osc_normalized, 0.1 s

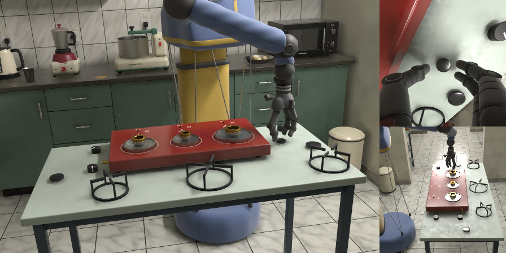R 732 -55 42, 0 0 -100, -30 95 0, 58, tips 0 -41 176, 15 39 178, -15 40 178. Base. Camera 1953 -950 632, -87 35 -34, 39 92 -5

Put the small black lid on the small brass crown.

[0.000, -0.001, -0.012, 0.000, 0.000, 0.000, 0.24, 0.000, 0.000, 0.000, 0.000, 0.000, 0.000, 0.000, 0.000, 0.000, 0.000, 0.000, 0.000]
